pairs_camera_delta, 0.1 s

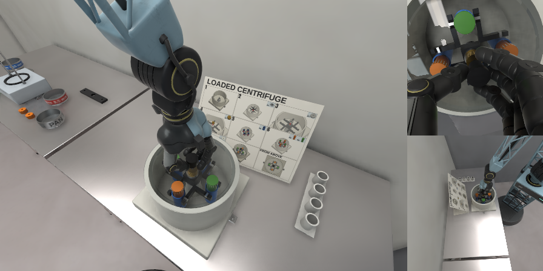R -35 66 508, 8 62 78, 75 -55 36, 22, tips 0 -20 175, 30 8 176, 0 25 180, -30 9 176. Camera 640, 1 -68 -74

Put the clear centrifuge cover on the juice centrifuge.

position x=+0 y=+0 z=+0 grip=+3 thumb thumb_x=+0 thumb_y=-2 thumb_z=+0 index index_x=+0 index_y=+2 index_z=+0 middle middle_x=+0 middle_y=+1 middle_z=+0 ring ring_x=+0 ring_y=+2 ring_z=+0
